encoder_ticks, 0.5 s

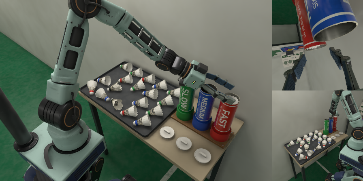R joints -6 30 -41 118 -110 26 151, 479 -441 274, 27 -86 -43, 95 31 0, 76. Torso joints 280. Camera -214 -517 845, 60 46 -66, 56 -82 -6
1982,2393,1580,3385,793,2347,3765,76,280

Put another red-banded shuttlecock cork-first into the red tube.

1924,2340,1563,3390,921,2365,3625,76,280
